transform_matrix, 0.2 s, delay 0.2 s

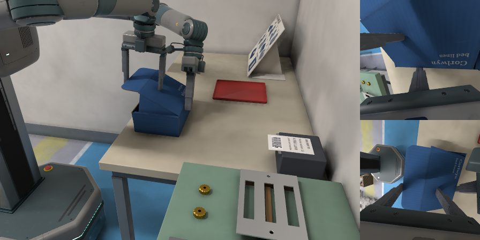R 600 -20 924, -10 0 -100, 100 -1 -10, 110. L 757 -19 846, 0 -42 -91, 0 91 -42, 0. Base. Camera 923 -908 1313, -19 85 -50, 98 21 -1
right matrix: 0.011 0.995 -0.097 0.600 1.000 -0.011 0.004 -0.020 0.003 -0.097 -0.995 0.924; gripper: 0.110
left matrix: -1.000 0.005 0.000 0.757 0.004 0.909 -0.417 -0.019 -0.002 -0.417 -0.909 0.846; gripper: 0.000
base: 0.000 0.000 0.000

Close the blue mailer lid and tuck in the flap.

right matrix: 0.010 1.000 -0.002 0.607 1.000 -0.010 0.002 -0.021 0.002 -0.002 -1.000 0.924; gripper: 0.109
left matrix: -1.000 0.005 -0.007 0.756 0.007 0.909 -0.417 -0.020 0.004 -0.417 -0.909 0.846; gripper: 0.002
